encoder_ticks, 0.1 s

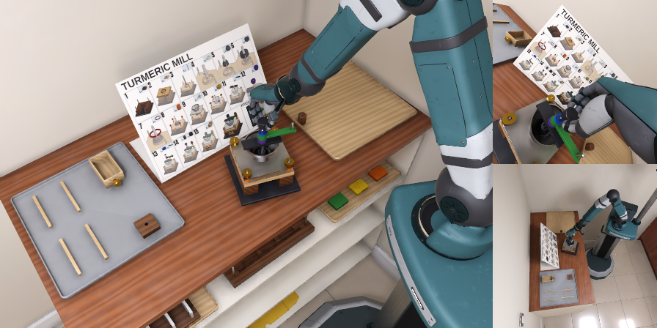R joints 60 26 126 -9 1, 319 -419 204, 0 1 -100, 49 -87 -1, 22, tips 15 28 124, 24 66 125, 7 65 125. Torso joints 861. Base. Camera 485 351 1029, -10 -61 -78, -99 17 -1
2732,2349,3486,1941,2055,22,15,28,124,24,66,125,7,65,125,861,0,0,2048

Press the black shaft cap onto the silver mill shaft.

2725,2351,3491,1933,2055,7,16,41,121,23,60,124,7,58,123,861,0,0,2048
